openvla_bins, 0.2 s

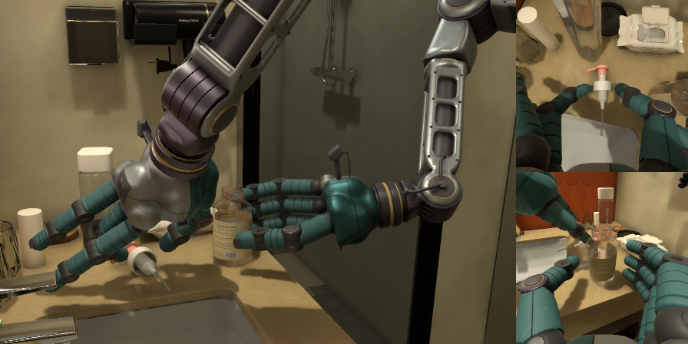R -16 98 1004, -99 15 1, -3 -26 97, 102, tips 0 -67 232, 37 64 235, 0 64 235, -37 64 235. L -191 125 928, -35 62 70, 84 -13 53, 56, tips 0 45 232, 37 -162 209, 0 -39 234, -37 -162 209. Camera 424, 2 -97 -26

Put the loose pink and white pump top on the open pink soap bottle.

119 129 128 128 128 128 113 128 129 128 128 124 128 128 124 128 128 124 128 126 136 134 128 128 128 72 128 128 128 128 128 128 128 126 128 128 127 128
